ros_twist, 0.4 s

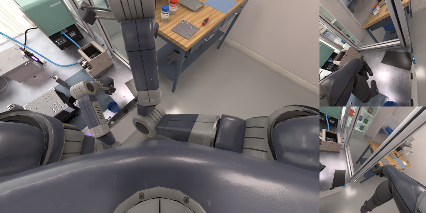R 425 54 403, 0 0 -100, 100 0 0, 96, tips 15 -12 123, 21 106 124, 4 106 125, -13 107 122, -28 104 102. L 437 292 111, 4 0 -100, -100 5 -4, 5, tips 17 -32 105, 18 -61 107, 6 -43 74, -10 -40 66, -22 -39 59. Camera 89 1 702, 36 -1 -93, -2 -100 0

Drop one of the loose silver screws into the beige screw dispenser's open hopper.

right_twist: {linear: {x: 0.001, y: -0.001, z: 0.001}, angular: {x: 0.00, y: 0.00, z: 0.00}}
right_gripper: {position: 0.096}
right_thumb: {thumb_x: 0.000, thumb_y: 0.000, thumb_z: 0.000}
right_index: {index_x: 0.000, index_y: 0.000, index_z: 0.000}
right_middle: {middle_x: 0.000, middle_y: 0.000, middle_z: 0.000}
right_ring: {ring_x: 0.000, ring_y: 0.000, ring_z: 0.000}
right_little: {little_x: 0.000, little_y: 0.000, little_z: 0.000}
left_twist: {linear: {x: 0.017, y: -0.073, z: -0.146}, angular: {x: -0.01, y: -0.02, z: -0.02}}
left_gripper: {position: 0.007}
left_thumb: {thumb_x: 0.000, thumb_y: 0.000, thumb_z: 0.000}
left_index: {index_x: 0.000, index_y: 0.000, index_z: 0.000}
left_middle: {middle_x: 0.000, middle_y: 0.000, middle_z: 0.000}
left_ring: {ring_x: 0.000, ring_y: 0.000, ring_z: 0.000}
left_little: {little_x: 0.000, little_y: 0.000, little_z: 0.000}
